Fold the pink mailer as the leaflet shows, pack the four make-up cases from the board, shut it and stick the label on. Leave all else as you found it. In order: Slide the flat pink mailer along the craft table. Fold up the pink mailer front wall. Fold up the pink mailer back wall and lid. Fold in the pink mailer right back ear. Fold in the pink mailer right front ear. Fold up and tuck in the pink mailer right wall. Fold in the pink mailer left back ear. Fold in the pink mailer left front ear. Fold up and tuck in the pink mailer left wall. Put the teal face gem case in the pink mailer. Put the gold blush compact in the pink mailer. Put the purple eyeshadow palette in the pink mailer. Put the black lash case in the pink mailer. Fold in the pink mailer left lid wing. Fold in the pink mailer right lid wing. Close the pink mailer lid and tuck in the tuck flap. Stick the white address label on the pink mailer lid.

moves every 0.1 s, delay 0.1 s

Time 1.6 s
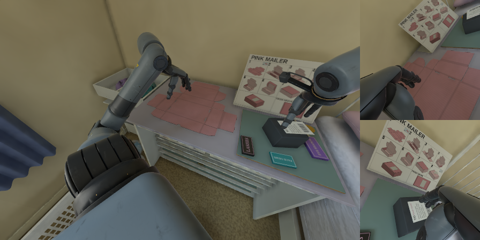C544 R600573327499600499575501566096t517487622i529606624m506607625r482607621e607532226 L501573372500600502424501435096t517513622i529394623m506393625r482393621e429590324 E549544

hold
R500498500 L500498500
R500492500e500493500 L500492500e500493500
R500485500e500485500 L500485500e500485499
R500479499e500479500 L500479499e500479499
R499475499e500476500 L500475499e500476501
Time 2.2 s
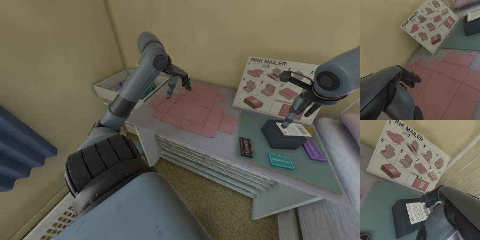C544 R600572327499600499575501566096t517487622i529606624m506607625r482607621e607533226 L501573373500600502424501435096t517513622i529394623m506393625r482393621e429591325 E549544

R500472500e499475500 L500472500e501474503
R500475500e500476500 L500475500e500476502
R500479500e500479500 L500479500e500479500
R500479500e500479500 L500478500e500479500
R500479500e500479500 L500479500e500479500
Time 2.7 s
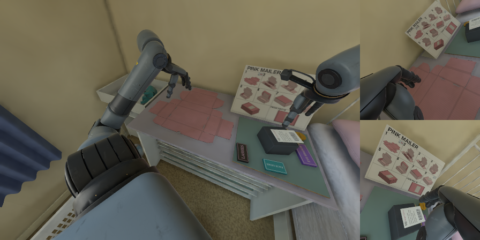C544 R600571327499600499575501566096t517487622i529606624m506607625r482607621e607532226 L501571372500600502424501436096t517513622i529394623m506393625r482393621e429590325 E549544

R500479500e500479500 L500479500e500479500
R500479499e500479500 L500479499e500480500
R500479500e500479500 L500479500e500480500
R500480500e500480500 L500481500e500480499
R500485500e501482500 L500485500e499482496
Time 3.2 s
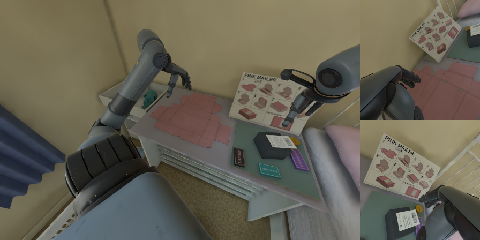C544 R600571327499600499575501566096t517487622i529606624m506607625r482607621e607532226 L501571373500600502424501435096t517513622i529394623m506393625r482393621e429590326 E549544

R500492500e501488499 L500491500e498489496
hold
hold
R500499500 L500500500
hold
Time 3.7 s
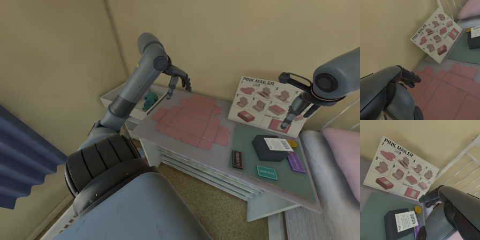C544 R600573327499600499575501566096t517487622i529606623m506607625r482607621e607532226 L501573373500600502424501435096t517513622i529394623m506393625r482393621e429590324 E549544

hold
B500500502
B500500509
B500500519
B500500530
L498500500 B500500539
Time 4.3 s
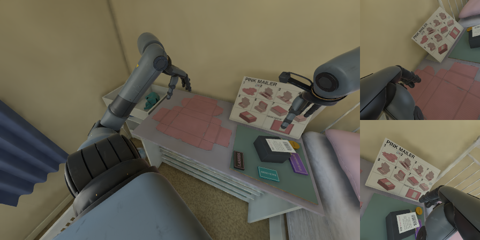C544 R600573327499600499575501566096t517487622i529606623m506607625r482607621e607532226 L501573373500600502424501435096t517513622i529394623m506393625r482393621e429590325 E549544

R498499501 B500500547
B500500554
L499499500 B500500560
R499500500 B500500567
B500500573
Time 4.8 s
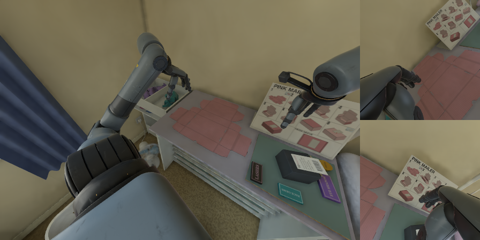C544 R600573327499600499575501566096t517487622i529606623m506607625r482607621e607532226 L500573372500600502424501435096t517513622i529394623m506393625r482393621e429590324 E549544

L499500500 B500500577
B500500580
B500500582
L499499499 B500500582
B500500582
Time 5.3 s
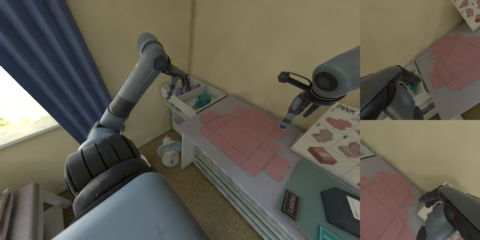C544 R600573327499600499575501566096t517487622i529606623m506607625r482607621e607532226 L500573372500600501424501435096t517513622i529394623m506393625r482393621e429590324 E549544

B500500580
L500500500 B500500577
B500500573
B500500568
B500500562
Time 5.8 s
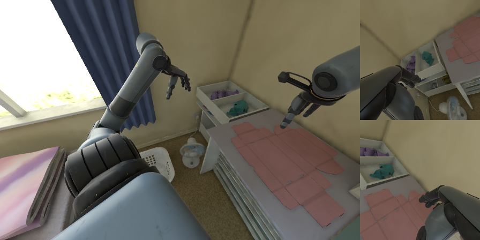C544 R600573327499600499575501566096t517487622i529606623m506607625r482607621e607532226 L500573373500600501424501436096t517513622i529394623m506393625r482393621e429590324 E549544

B500500555
L501499499 B500500546
R501500499 B500500538
L502500499 B500500529
B500500520
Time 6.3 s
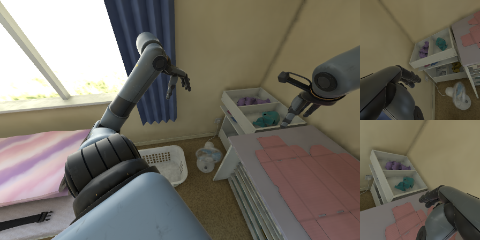C544 R600573327499600499575501566096t517487622i529606623m506607625r482607621e607532226 L500573372500600501424501435096t517513622i529394623m506393625r482393621e429590324 E549544

R501500499 B500500509
R502500499 L501499500 B504500502
B516500499
B531500499
R504503503 B544500499
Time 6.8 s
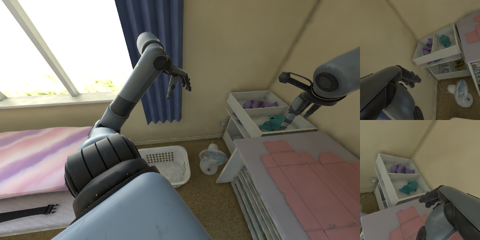C544 R600572327499600500575501566096t517487622i529606623m506607625r482607621e609532227 L501572373500600502424502435096t517513622i529394623m506393625r482393621e430590326 E549544

L505503504 B554500499
B558500500
B557500500
B551500500
B541500500
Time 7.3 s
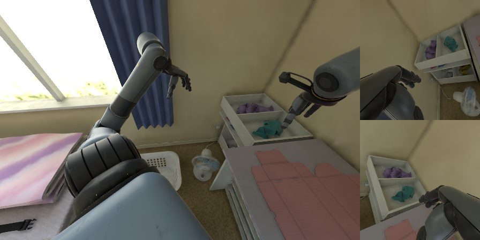C544 R600573327499600499575501566096t517487622i529606623m506607625r482607621e607532225 L501573372500600501424501435096t517513622i529394623m506393625r482393621e429590324 E549544

B528500500
B513500499
B503500493
B499500480
B499500462
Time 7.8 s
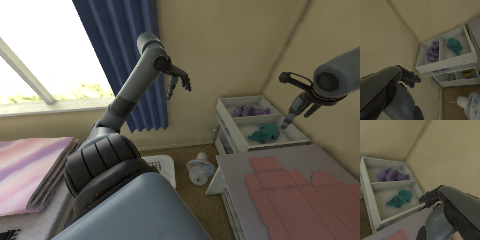C544 R600573327499600499575502566096t517487622i529606623m506607625r482607621e607532225 L501573372500600501424500435096t517513622i529394623m506393625r482393621e429590324 E549544

R504501499 L503500500 B499500447
L505501500 B500500436
L503500499 B500500431
B500500428
L499499499 B500500429
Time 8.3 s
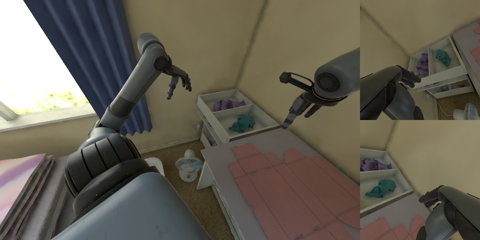C544 R600573327499600499575501566096t517487622i529606623m506607625r482607621e607532225 L501573372500600501424501436096t517513622i529394623m506393625r482393621e429590324 E549544

B500500434
B500500443
B500500455
L498500500 B500500469
R498499500 B500500485
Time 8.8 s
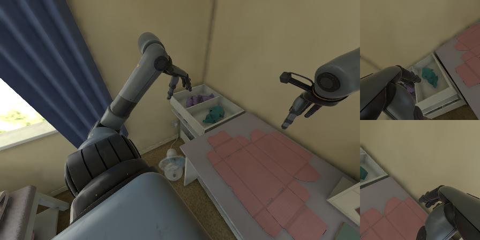C544 R600573327499600499575501566096t517487622i529606623m506607625r482607621e607532226 L501573372500600502424501435096t517513622i529394623m506393625r482393621e429590325 E549544

R497499502 L497500500
R498500502
hold
hold
hold
